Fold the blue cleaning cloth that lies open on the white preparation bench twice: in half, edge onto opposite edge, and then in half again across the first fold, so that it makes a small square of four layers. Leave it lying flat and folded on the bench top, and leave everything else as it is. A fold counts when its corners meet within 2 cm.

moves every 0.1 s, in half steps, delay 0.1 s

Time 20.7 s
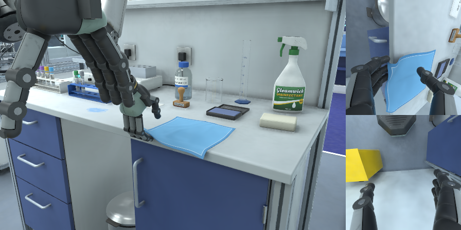C518 R468524332500600499556501583126t500425645i523574647m500574647r477574647e393444318 L482571444532582548546442568057t500538645i523464647m500464647r477463647e468452450

L495498496t500495500i500506500m500505500r500505500
L495498496t500495500i500506500m500505500r500505500
L495498496t500495500i500506500m500505500r500505500
L495498496t500495500i500506500m500505500r500505500
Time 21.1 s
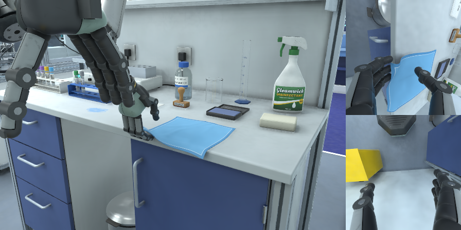C518 R468524332500600499556501583126t500425645i523574647m500574647r477574647e393444318 L482571444532582548546442568046t500533645i523470647m500469647r477469647e468452449

L495500496t500494500i500506500m500505500r500505500
L495500496t500494500i500506500m500505500r500505500
L495498495t500494500i500506500m500505500r500505500
L495500495t500494500i500506500m500505500r500505500
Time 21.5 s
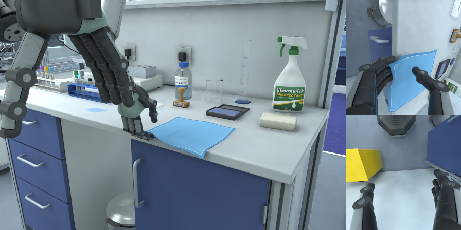C518 R468524332500600499556501583126t500425645i523574647m500574647r477574647e393444318 L481571443532582548546442568034t500527645i523477647m500475647r477475647e468452448

L495502496t500494500i500506500m500505500r500505500
L495502496t500494500i500506500m500505500r500505500
L495500496t500494500i500506500m500505500r500505500
L495500496t500494500i500506500m500505500r500505500
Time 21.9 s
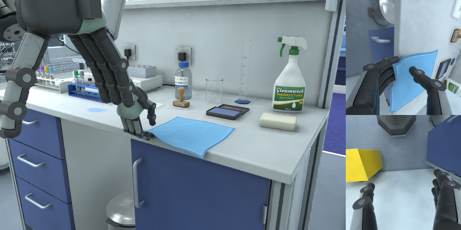C518 R468524332500600499556501583126t500425645i523574647m500574647r477574647e393444318 L481572442532582548546442568021t500520645i523484647m500481647r477481647e469453446

L495502496t500494500i500506500m500505500r500505500
Lt500494500i500506500m500505500r500505500
L496502499t500494500i500507500m500505500r500505500
L497502497t500494500i500507500m500505500r500506500
